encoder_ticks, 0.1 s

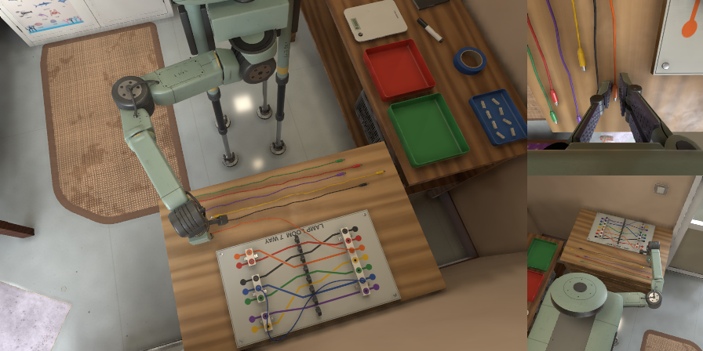R joints 83 98 -90 101 -82 88 -72, 658 -274 28, 0 0 -100, 100 -1 0, 14. Torso joints 594. Base. Camera 851 -136 1038, -31 8 -95, 26 96 0
2991,3158,1020,3192,1110,3054,1232,14,594,0,0,2048

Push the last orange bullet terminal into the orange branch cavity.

2991,3151,1011,3195,1101,3045,1233,14,594,0,0,2048
